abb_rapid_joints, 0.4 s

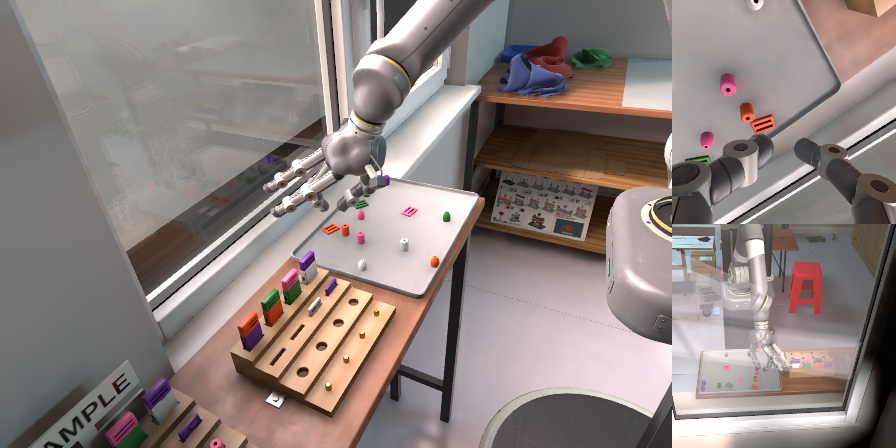R joints -13 19 -8 118 -8 23 -44, 634 42 101, 41 -2 -91, 64 72 27, 17, tips 0 -21 176, 30 124 157, 0 19 178, -30 125 157. Torso joints 730. Camera 271 692 552, 40 -72 -56, -90 -44 -8
MoveAbsJ [-13.2,18.9,-8.4,117.5,-7.9,22.7,-44.0], vmax, fine, tool0;
g_MoveTo 17.3;
Set_thumb [0.0,-21.4,176.0];
Set_index [30.3,124.4,157.3];
Set_middle [0.0,19.2,177.8];
Set_ring [-30.3,124.8,156.9];
Set_torso [730.3];

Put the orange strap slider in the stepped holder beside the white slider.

MoveAbsJ [-16.0,23.2,-11.5,113.0,-18.1,26.1,-49.1], vmax, fine, tool0;
Set_thumb [0.0,-20.9,176.0];
Set_index [30.3,124.3,157.5];
Set_middle [0.0,19.3,177.8];
Set_ring [-30.3,124.2,157.4];
